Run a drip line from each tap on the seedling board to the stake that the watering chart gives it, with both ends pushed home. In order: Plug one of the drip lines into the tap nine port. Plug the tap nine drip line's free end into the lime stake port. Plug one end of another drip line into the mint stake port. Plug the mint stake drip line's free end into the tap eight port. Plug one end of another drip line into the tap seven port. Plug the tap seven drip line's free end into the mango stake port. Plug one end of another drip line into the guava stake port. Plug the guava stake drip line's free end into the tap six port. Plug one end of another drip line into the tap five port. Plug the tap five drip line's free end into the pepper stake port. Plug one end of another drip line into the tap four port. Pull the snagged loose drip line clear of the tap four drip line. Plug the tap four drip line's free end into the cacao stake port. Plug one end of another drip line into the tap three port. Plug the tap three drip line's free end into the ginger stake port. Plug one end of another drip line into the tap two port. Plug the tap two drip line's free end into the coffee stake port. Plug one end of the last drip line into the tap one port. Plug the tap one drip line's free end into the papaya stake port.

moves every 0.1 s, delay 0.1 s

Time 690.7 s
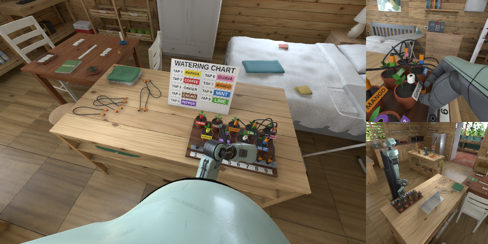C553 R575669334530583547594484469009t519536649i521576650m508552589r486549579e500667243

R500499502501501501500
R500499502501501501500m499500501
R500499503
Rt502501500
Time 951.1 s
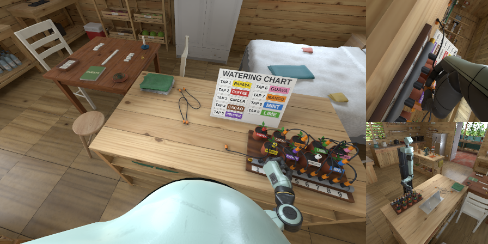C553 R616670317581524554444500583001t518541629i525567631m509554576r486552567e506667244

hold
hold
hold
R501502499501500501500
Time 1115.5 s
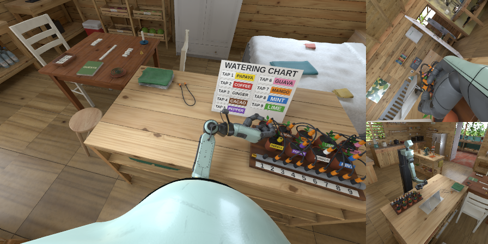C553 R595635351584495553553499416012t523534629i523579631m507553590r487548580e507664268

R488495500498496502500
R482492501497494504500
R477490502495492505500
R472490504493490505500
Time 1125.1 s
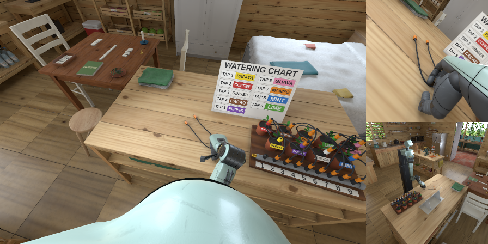C553 R537677336500600503501497600012t522535629i523579630m507553590r487548580e501667243

hold
Ri500499500
hold
hold
R499497503500502500500
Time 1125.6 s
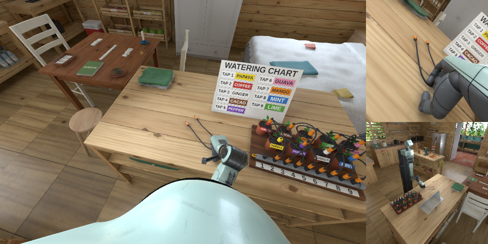C553 R537677335500600503500497600011t522535629i523578631m507553590r487548580e500667243

R498493507500504500500
R496488510501506500500
R494485512501508501500
R490485515501510502500
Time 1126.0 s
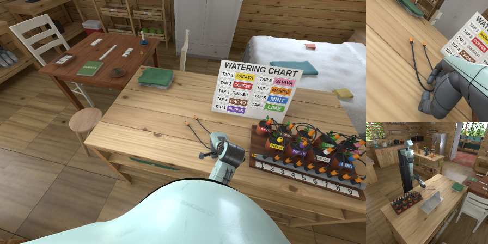C553 R536673338500600503507497600011t522535629i523578631m507553590r487548580e501667245

R487486518502513503500
R484487521502514503500
R483489522501514504500
R483491522502514505500
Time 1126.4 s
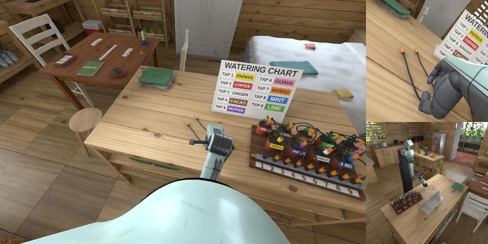C553 R530667347496600506527496596011t522535629i523578631m507553590r487548580e503667250

R483493521502514505500
R483494520502513504500
R483496520502513504500
R483498520502514504500
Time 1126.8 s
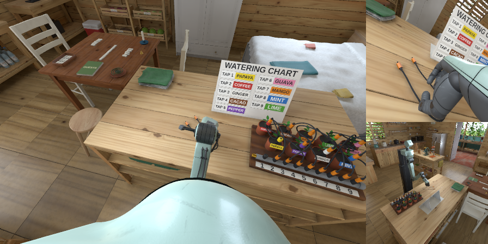C553 R522664356491599510547496588011t522535629i523578631m507553590r487548580e503666257

R484500520502514504500
R484502521502514504500
R484505521501514504500
R484505521501514503500
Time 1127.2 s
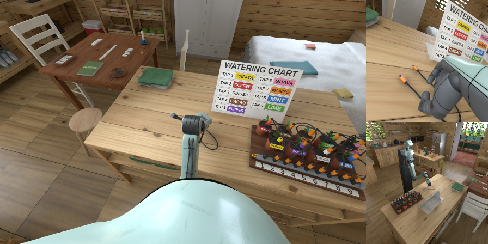C553 R515665365487598514566497575011t522535629i523578631m507553590r487548580e501665264

R485505520502514502500
R485505519502514502500
R486506518502513501500
R489509514502512500500
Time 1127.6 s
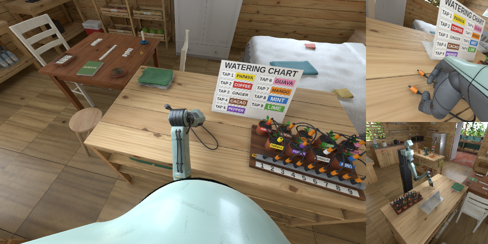C553 R509667374488597519581498559011t522535629i523578631m507553590r487548580e498663271

R493510510501510500500
R496509506500508500500
R497506504500505500500
R499503503
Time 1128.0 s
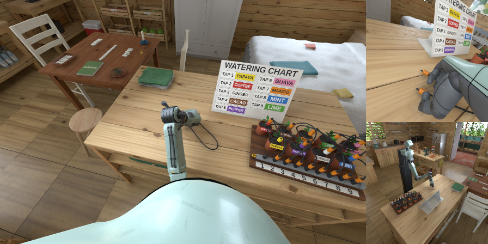C553 R506671378491597522588498547011t522535629i523578631m507553590r487548580e495662275

R499501501500501500500
hold
hold
R501502499
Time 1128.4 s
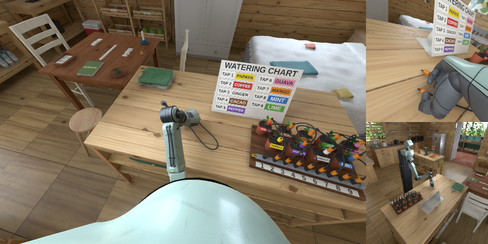C553 R505672379491597522589498545011t522535629i523578631m507553590r487548580e495662276

R501504499
R501506499
R501507499
R501507500
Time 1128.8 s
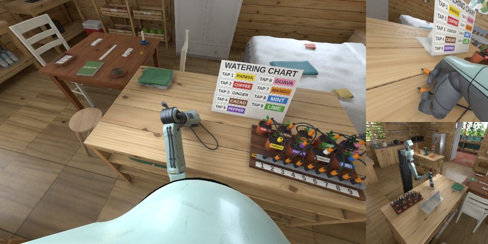C553 R506674378491597522589498546011t522535629i523578631m507553590r487548580e495662275

R500507500500500501500
R500506500
R500504500
hold
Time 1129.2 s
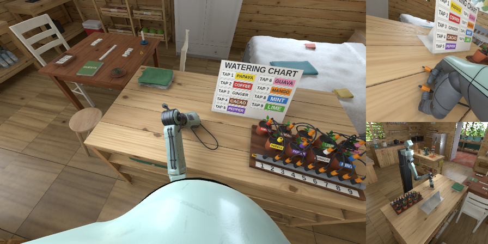C553 R506676378490597522589499546011t522535629i523578631m507553590r487548580e496663273

hold
R501500499
hold
R500500500
hold
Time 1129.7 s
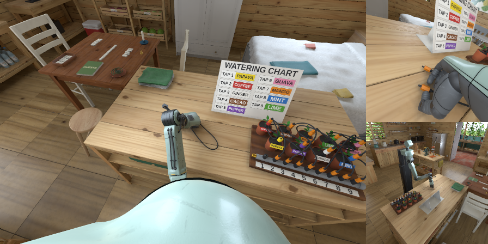C553 R506677378490597522589498546011t522535629i523578631m507553590r487548580e496663273

hold
R500501501
R500501502501500499500
R500501501
R499502500500500500500
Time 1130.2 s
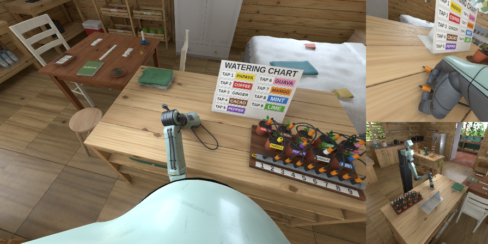C553 R506677379491597523589497546011t522535629i523578631m507553590r487548580e496663273

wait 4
Rt500499501
hold
Rt501498501
hold
Rt500502501i500496500
Rt500504500i501495500
Ri501495500
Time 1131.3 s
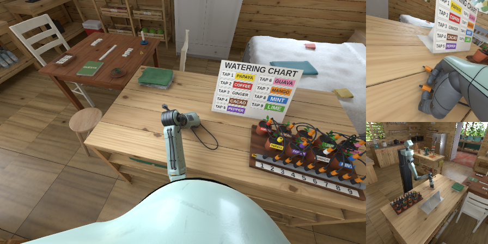C553 R506677379491597523589498546009t522536629i523576631m507553590r487548580e496663273

Rt500503500i501495500
Ri501495500
Rt499502501i500495500
Rt500498500i500499499
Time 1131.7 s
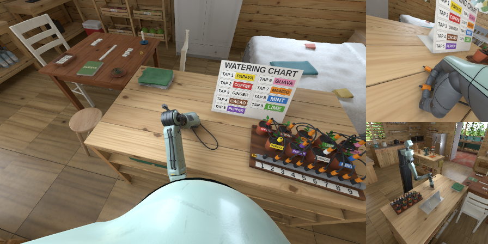C553 R506677379491597523589498546003t523539629i525571631m507553590r487548580e496663273

Rt500500499i500498498m500500498r500500498
Rt501503498i501496497m501499496r500500496
Rt500504498
Rt500506498i501495498m500500496r500500496
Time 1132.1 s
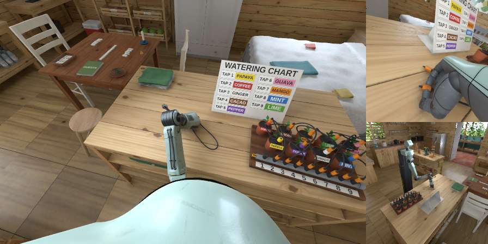C553 R506677379491597523589498546003t523539628i525569630m508552587r487549577e496663273

Rm500500496r500500497
Rt500505499m500500496r500500497
Rt500503500i500497500m500500496r500501497
R500501500m500500497r500501497
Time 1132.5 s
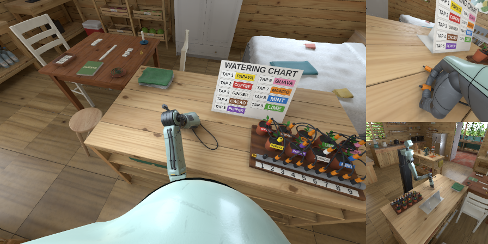C553 R506677379491597523589498546002t523540628i525569630m508552582r487549573e496663273

Ri500497499m500501498r500501498
hold
hold
R500500500m500500502r500500501
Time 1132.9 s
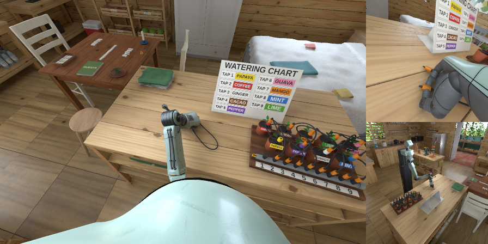C553 R506677379491597523589498546002t523539628i524569631m508553580r487550571e496663273

R500499500m500500503r500500502
R500497500m500500503r500500503
R500494500t501504499i501496499
R500493500i501496499
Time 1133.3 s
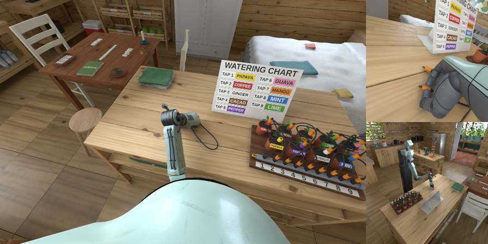C553 R506676379491597523589498546001t522540628i524568630m508553582r487550573e495663273

R500492500t500504498i501495498m500500498r500500498
R500491500t500505498i501495498m500500497r500501497
R500492501t500506498i501494498m500500496
R500495501m500500496r500501497
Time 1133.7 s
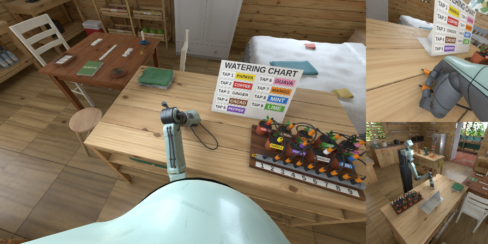C553 R506673379491597523589498546001t523541628i525568631m508553580r486550572e495662274

R500498500r500501497
Rm500501498r500501497
hold
R500499500
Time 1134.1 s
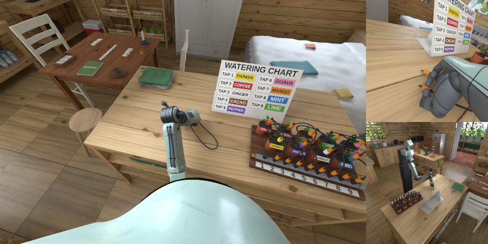C553 R506672379491597523589498546000t523541629i525568632m508554577r486552568e495662275

R501496500500498500500
R502493500501495499500
R503489499501492499500
R504486498501491499500
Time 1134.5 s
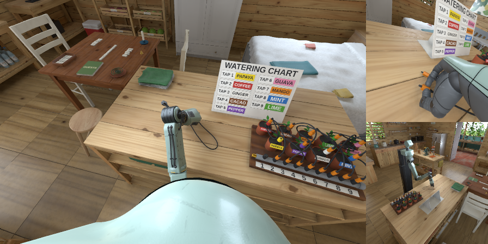C553 R506670379491597523586497550001t523541629i525568632m508554577r486552568e495662275

R505482498502488498500
R506480499503486497500
R508479498503486496500i501493496m500500499
R510480497502486495500t500507497i501492495
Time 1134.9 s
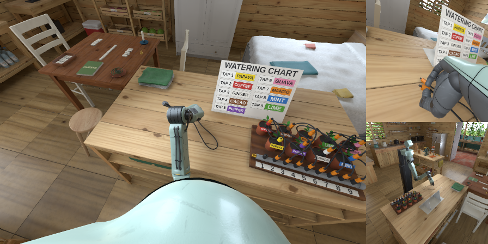C553 R509661378490596524575492566001t523541629i525568632m508554576r486552568e497662274

R513482497502486494500t500508496i501491494
R514482496502486493500t501509496i502490494
R516483495502487492500t501510495i502489493
R517484495503488492500t501511495i502488493
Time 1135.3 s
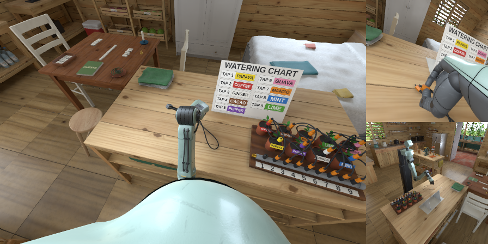C553 R514653377494597525558483580001t523541629i525568632m508554576r486552568e500663273

R517484495503488492500
R518484495503488491500
R518485496503489490500
R517486495503489490500
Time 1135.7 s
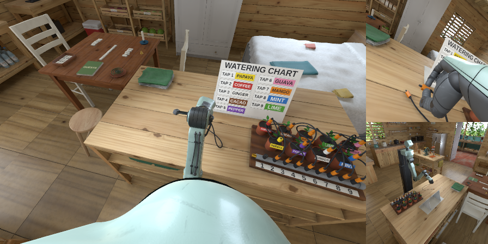C553 R523645375503596529539472588000t523541629i524568632m508554576r486552568e504663272

R516485495503489490500
R515485495503490489500
R516486495503491489500
R516487494503491488500
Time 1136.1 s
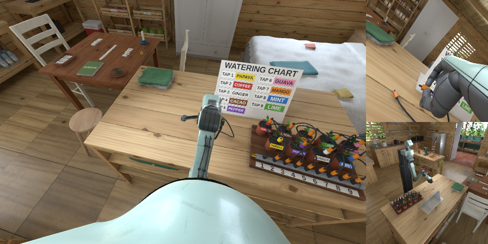C553 R530639373513593534519464591000t523541629i524568632m508554576r486552568e507663271

R517488493502491488500
R518490492502491488500
R518493491502491487500
R518495490502492487500
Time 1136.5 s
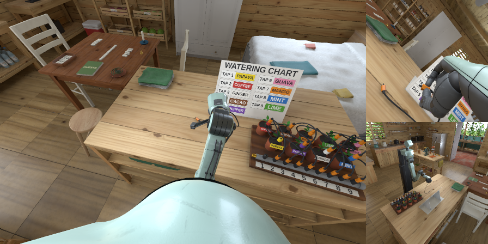C553 R538633370525588540498459591000t523541629i524568632m508554576r486552568e510663270

R519496488501493487500
R521498486501493487500
R521499486501493486500t500509496i502490494
R522499486501494486500t501511495i503488493
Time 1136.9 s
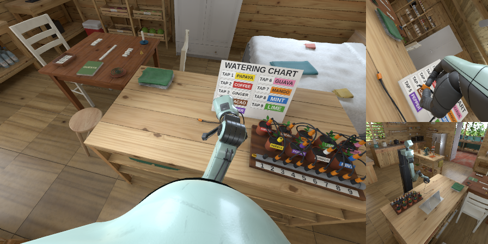C553 R547632365537581546479459589000t523541629i524568632m508554576r486552568e511664265

R522498486501494486500t500509496i502490494
R521498486500494486500t501508496
R521498486500495486500t500504498i500494496r500500499
R522499485501496486500
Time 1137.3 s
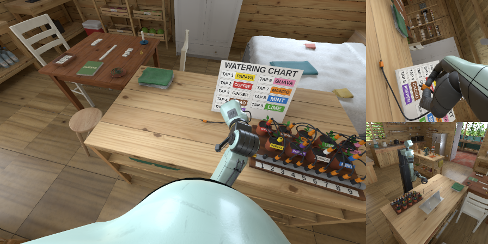C553 R557630359549571551462465586001t523541629i524567632m508554576r486552568e512665260

R522501485501496485500t500505498
R522502485501496485500
R522503483501496485500
R522503480500496485500
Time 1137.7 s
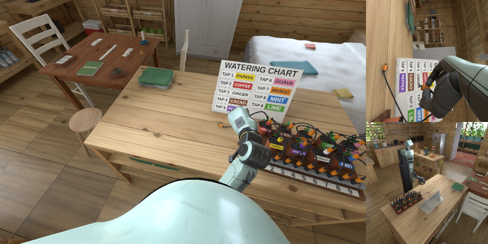C553 R567630352560557556450473582001t523541629i525567631m508554576r486552567e511666254

R522505478500497485500
R522507477500498485500
R522510475500499485500
R523511475501499485500
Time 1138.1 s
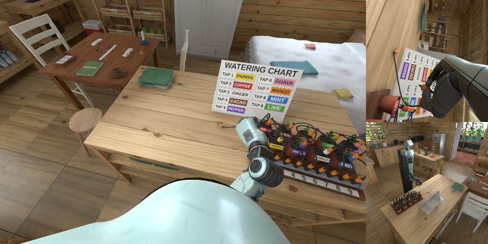C553 R577632342569542559441486579001t523541629i525567631m508554576r486552567e508667248

R523513476501499486500
R522515477500500487500
R522519479500501490500t500506497i501493496
R522521482501501492500t500505498i501494497
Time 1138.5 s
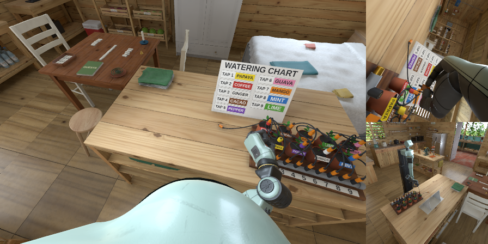C553 R587638331575527561438497578001t523541629i525567631m508554576r486552567e501667243

R519521486500501495500
R516519489
R511514493500501499500
R507510496
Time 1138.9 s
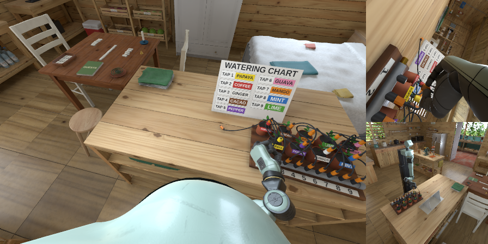C553 R595646325577522560438501579001t522541629i524567631m508554576r486552567e499667242

R504505498
hold
hold
hold
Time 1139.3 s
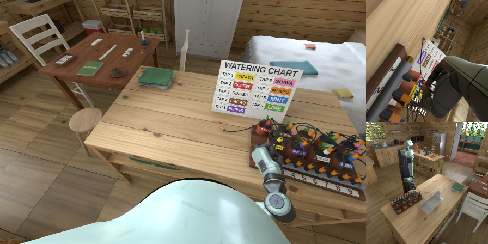C553 R596648325577521560438501579001t522541629i524567631m508554576r486552567e499667242

hold
hold
hold
hold
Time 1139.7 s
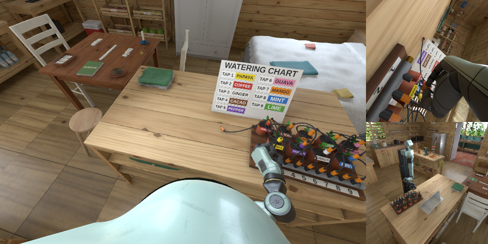C553 R596648325577521560439501579001t522541629i524567631m508554576r486552567e499667242

hold
hold
hold
hold
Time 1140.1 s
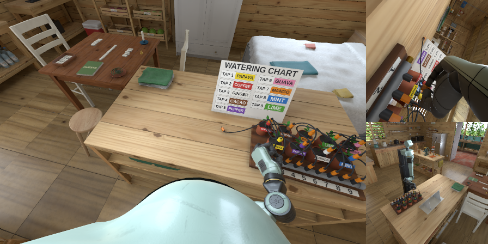C553 R596648325577521560439501579001t522541629i524567631m508554576r486552567e499667242

hold
hold
R500501500
R499503500
R499504500500500499500
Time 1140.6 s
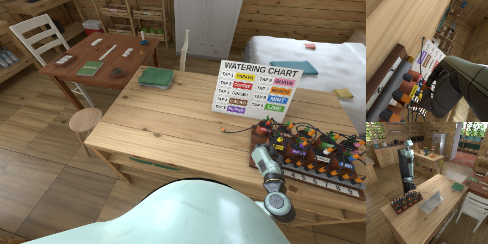C553 R596649325577521560439501579001t522541629i524567631m508554576r486552567e498667242

R499505500501500499500
R498506499501500499500
R498507499501500499500
R498507500501500499500
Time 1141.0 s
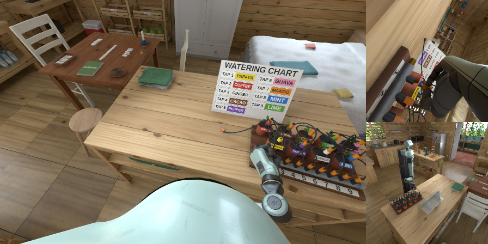C553 R596651325577519560439501579001t522541629i524567631m508554576r486552567e496667241

R499506500501500499500
R499504499500500499500
R499503499500500499500
hold
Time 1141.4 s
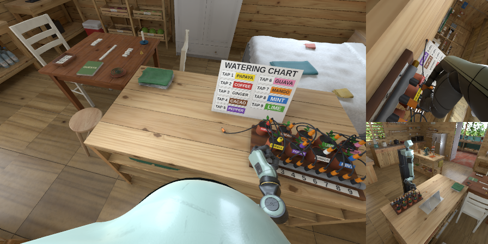C553 R595653324578518560439501579001t522541629i524567631m508554576r486552567e494667241

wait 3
R500500500
R500501500
R500502500
R500502500
